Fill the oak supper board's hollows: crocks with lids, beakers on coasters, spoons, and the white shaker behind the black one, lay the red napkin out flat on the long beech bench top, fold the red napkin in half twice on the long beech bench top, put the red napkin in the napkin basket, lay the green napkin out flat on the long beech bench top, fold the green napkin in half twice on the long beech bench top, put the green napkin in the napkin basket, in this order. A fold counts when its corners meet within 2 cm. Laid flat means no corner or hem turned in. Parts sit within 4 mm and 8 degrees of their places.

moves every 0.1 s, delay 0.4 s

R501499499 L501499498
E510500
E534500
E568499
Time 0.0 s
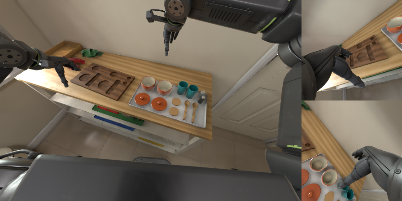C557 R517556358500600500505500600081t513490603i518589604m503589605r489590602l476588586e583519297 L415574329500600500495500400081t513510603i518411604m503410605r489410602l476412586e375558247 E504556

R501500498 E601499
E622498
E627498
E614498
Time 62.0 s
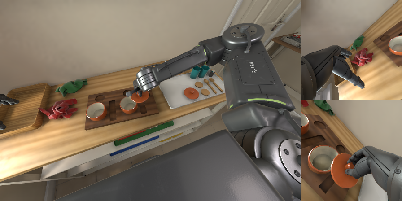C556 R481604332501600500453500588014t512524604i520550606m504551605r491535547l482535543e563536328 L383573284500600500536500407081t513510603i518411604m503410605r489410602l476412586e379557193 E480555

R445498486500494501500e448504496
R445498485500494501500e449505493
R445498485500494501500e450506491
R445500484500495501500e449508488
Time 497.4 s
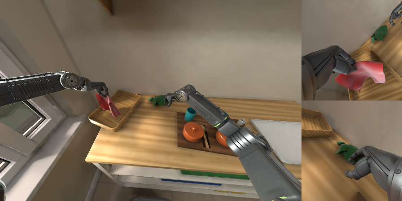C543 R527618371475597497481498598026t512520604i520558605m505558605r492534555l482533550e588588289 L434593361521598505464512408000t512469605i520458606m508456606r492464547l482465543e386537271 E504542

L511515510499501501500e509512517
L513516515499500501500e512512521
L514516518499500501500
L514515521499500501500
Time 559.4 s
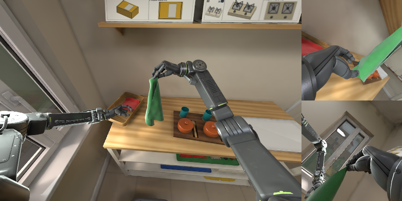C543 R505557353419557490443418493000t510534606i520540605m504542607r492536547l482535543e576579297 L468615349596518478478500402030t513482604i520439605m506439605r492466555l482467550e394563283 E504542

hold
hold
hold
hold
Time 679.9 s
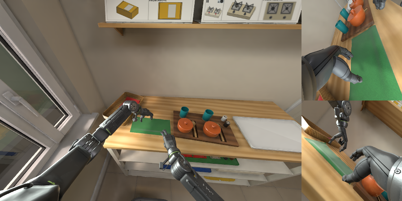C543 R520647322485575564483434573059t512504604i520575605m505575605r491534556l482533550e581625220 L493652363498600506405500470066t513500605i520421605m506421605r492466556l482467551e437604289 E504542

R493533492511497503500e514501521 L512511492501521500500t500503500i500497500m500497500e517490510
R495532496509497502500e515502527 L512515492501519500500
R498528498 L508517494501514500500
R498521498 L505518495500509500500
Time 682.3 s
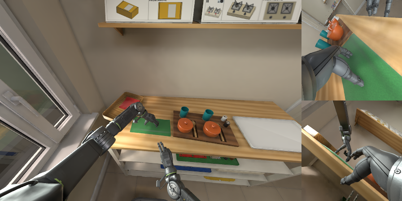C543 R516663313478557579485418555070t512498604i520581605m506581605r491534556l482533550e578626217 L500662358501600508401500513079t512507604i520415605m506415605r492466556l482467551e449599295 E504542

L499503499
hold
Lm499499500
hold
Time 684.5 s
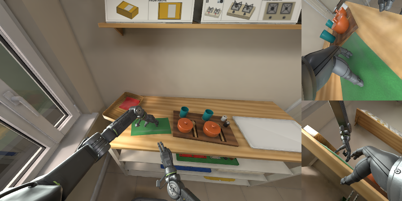C543 R516663314478557579485418555070t512498604i520581605m506581605r491534556l482533550e578626218 L500663358500600508401501484079t511505605i520414605m505414605r492466555l482467550e443606289 E504542

L500503496499477499500r500499498l500500498
L500502496499477499500t503500500r500499500l500500499
L500502496499476499500t503501500r500500501
L500502496499476499500i499500500l500500501
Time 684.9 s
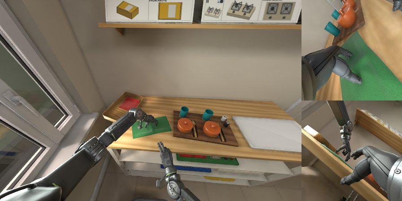C543 R516663314478557579485418555070t512498604i520581605m506581605r491534556l482533550e578626218 L500663357498600506407501463071t510500605i521416606m505417605r492466552l482467547e440609286 E504542

L501502496499476499500t503501500r500501502l500500502
L501503496499476499500
L501502496499477499500
L501503496499477499500
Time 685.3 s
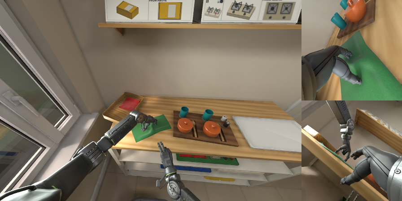C543 R516663314478557579485418555070t512498604i520581605m506581605r491534556l482533550e578626218 L500663356498600505419501442073t510501605i521416606m505416605r492466552l482467546e439612282 E504542

L501502496499477499500r500500501l501500501
L501502496499477499500t502500500
L501503495500478499500
L502503495500479500500
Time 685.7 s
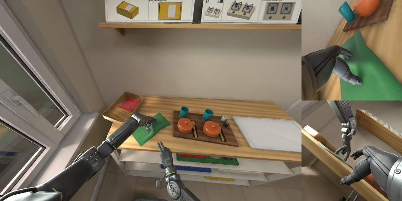C543 R516663314478557579485418555070t512498604i520581605m506581605r491534556l482533550e578626218 L501663356498600503435501424075t510503605i520416606m506415605r492466553l482467548e441616278 E504542

L501502496500480500500
L502502496500481500500
L501502496500482499500
L502503496499483499500
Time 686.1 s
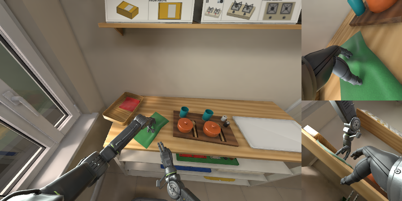C543 R516663314478557579485418555070t512498604i520581605m506581605r491534556l482533550e578626218 L501663355499600502455501411075t510503604i520416606m506415605r492466554l483467549e445619274 E504542

L501503496500484499500
L502502496500486500500
L501502497500488500500
L501502498500491500500
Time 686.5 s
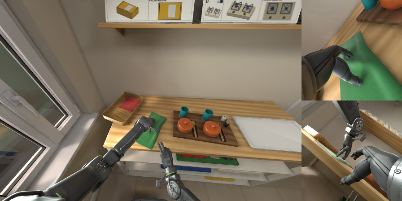C543 R516663314478557579485418555070t512498604i520581605m506581605r491534556l482533550e578626218 L502663354499600502474501404075t510503604i520416606m506415605r492466554l483467549e450620271 E504542

L500502498
hold
hold
hold
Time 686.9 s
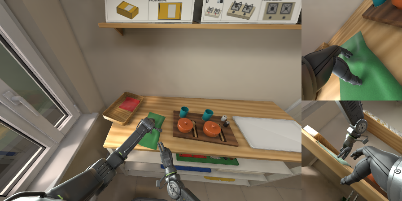C543 R516663314478557579485418555070t512498604i520581605m506581605r491534556l482533550e578626218 L503663353500600501488501401075t510503604i520416606m506415605r492466554l483467549e453621270 E504542

hold
L499502498499498500500t503501500
L499502497499497499500t503503500i500499500m500499500r500500501l500500501
L499502497499495500500t503504500i500498500
L498502496500493500500t502504500
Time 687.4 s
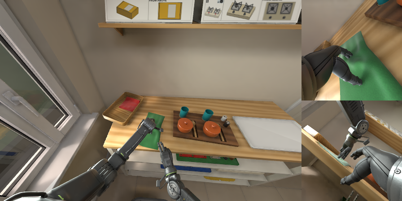C543 R516663314478557579485418555070t512498604i520581605m506581605r491534556l482533550e578626218 L503663353500600502491501400075t510503604i520416606m506415605r492466554l483467549e454621270 E504542

L498502496500492500500t502505499i500498499m499498500
L498502495500491500500t502505498m499497500
L498502495500491500500t502506498i500497499m499496500
L498502495500491500500
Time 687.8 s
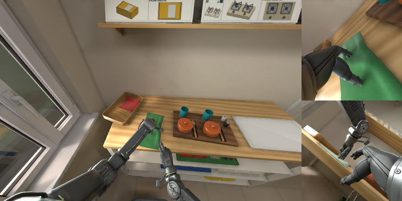C543 R516663314478557579485418555070t512498604i520581605m506581605r491534556l482533550e578626218 L503663353500600501495501400079t512506605i520414605m506414605r492466555l483467550e455621269 E504542

L498502496499492500500t501503499i500496499m499497501
L498502497499493500500t500500501i500497499
Lt499499501i500499500
Lt499498501
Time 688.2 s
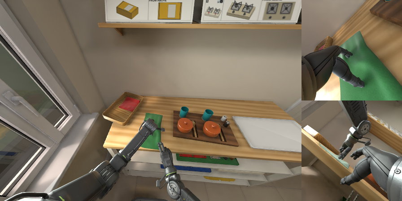C543 R516663314478557579485418555070t512498604i520581605m506581605r491534556l482533550e578626218 L502663352500600501504501400081t513511603i520413605m506411605r492466555l482467550e456622268 E504542

Lm499502500
Lm498503500
Lm498504501
Lt500498500
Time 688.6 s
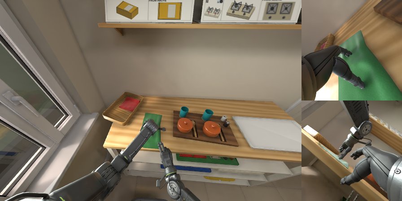C543 R516663314478557579485418555070t512498604i520581605m506581605r491534556l482533550e578626218 L502663351500600501510501400081t513511603i520411604m506408605r492466555l482467550e458622267 E504542

Lm499504501
Lt500498501m499505501
hold
Lm499505501
L498500498m500505501
L498497498m500506501
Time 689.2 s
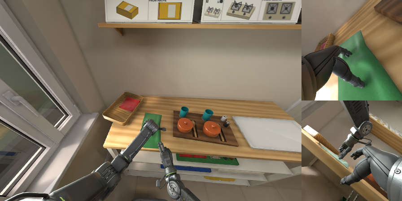C543 R516663314478557579485418555070t512498604i520581605m506581605r491534556l482533550e578626218 L502663351500600501510501400081t513510603i520411604m505409605r492466555l482467550e458622267 E504542

L499493498t499499500
L498488498500500500500t499499500i500501500m500505501
L496479497502505500500m500501500
L492472494505510500500i500502500m501499499
L488472490509513499500m501498499
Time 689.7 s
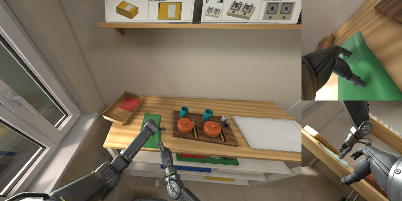C543 R516663314478557579485418555070t512498604i520581605m506581605r491534556l482533550e578626218 L502663351500600501510501400081t513509604i520411604m505413605r492466555l482467550e458622267 E504542

L484475487513514498500t500499501i500501501
L482480484515515498500e454507481
L482482483516515497500i500502500m500501500e451504480
L483484482516515497500i500502500e451501480
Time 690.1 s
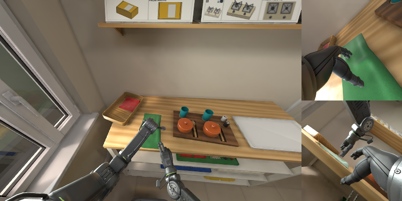C543 R516663314478557579485418555070t512498604i520581605m506581605r491534556l482533550e578626218 L501656350500600504504504400081t512508604i520414605m505415605r492466555l482467550e453623265 E504542

L483484481516515497500t500499500
L483486479516514497500t500499500m500501500
L484488475517513496500i500501500
L485494468519509495500
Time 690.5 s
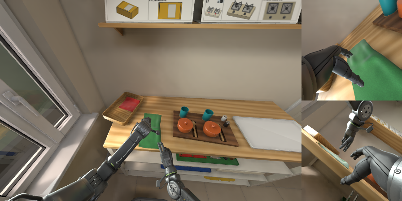C543 R516663314478557579485418555070t512498604i520581605m506581605r491534556l482533550e578626218 L496650346503598519489519403079t512507604i520416605m506414605r492466555l482467550e440625259 E504542

L486499462520507494500t500498500m500501500
L487503457520505493500t500499500
L488505454521504493500t500499500i500501500m500501500
L488506453521504492500
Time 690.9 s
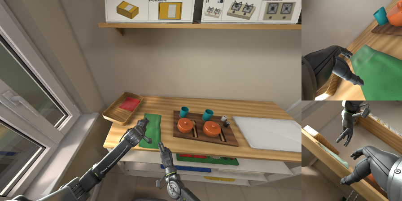C543 R516663314478557579485418555070t512498604i520581605m506581605r491534556l482533550e578626218 L491645340510593535476537410077t512506604i520416605m506416605r492466555l482467550e427625249 E504542

L488507455521503492500
L489513461521503493500
L491524467520503494500i500499500
L495537476517502495500
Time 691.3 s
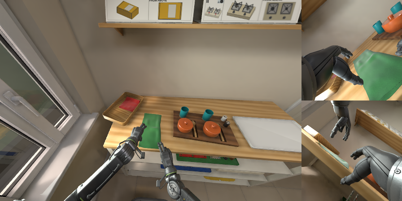C543 R516663314478557579485418555070t512498604i520581605m506581605r491534556l482533550e578626218 L487646329518582554475557422075t512504604i520417605m506416605r492466555l482467550e424625227 E504542

L499546484513501496500e583497477
L501542491509500497500e553500498
L501533496e524502507
L499520498e509502506
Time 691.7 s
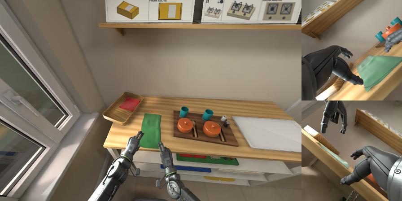C543 R516663314478557579485418555070t512498604i520581605m506581605r491534556l482533550e578626218 L485649319526566570477575438075t512504604i520417605m506417605r492466555l482467550e445624204 E504542

L499511498501499499500e502501503
L499504499e500501501
Le499500500
hold
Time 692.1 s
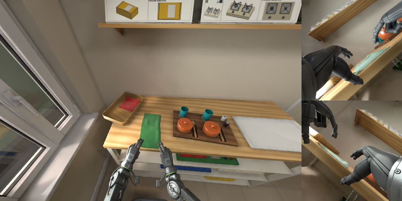C543 R516663314478557579485418555070t512498604i520581605m506581605r491534556l482533550e577626218 L484661316529558576479582446075t512504604i520416605m506417605r492466555l482467550e457624204 E504542

hold
R497508500 L499509500499501500500
R495516501 L499519500e495504510
R494521501 L499526500500501500500e494506514
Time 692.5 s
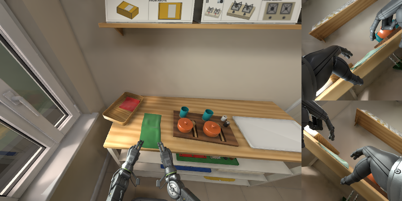C543 R516663314478557579485418555070t512498604i520581605m506581605r491534556l482533550e578626218 L484663316528557577480582446075t512504604i520416605m506417605r492466555l482467550e457624205 E504542

R494521501 L500527500e494506514
R496517501 L500521501e495505512
R498512501 L500515500e495503509
R499507500 L500508500e494502506
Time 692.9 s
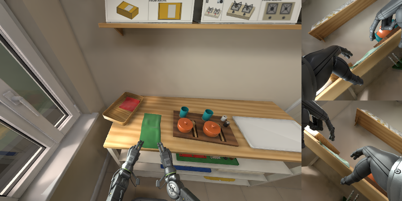C543 R516666314478557579485418555070t512498604i520581605m506581605r491534556l482533550e576627221 L484666316529558576480582446075t512504604i520416605m506417605r492466555l482467550e456625207 E504542

R499504499t500501500i500499500m500499500 L500505499t500498500i500502500m500502500e494501503
R499502498t500506501i500497500m500497500r500500499l500500499 L500503499t500495501i500503501m500503501e494501501
R499500498t500503500i500498500m500498500 L500501498t500490501i500506501m500506500r500500497l500500498e493500499
R499499497t500504500i500498500m500498500 L500500496t500485501i500508501m500509500e493499497
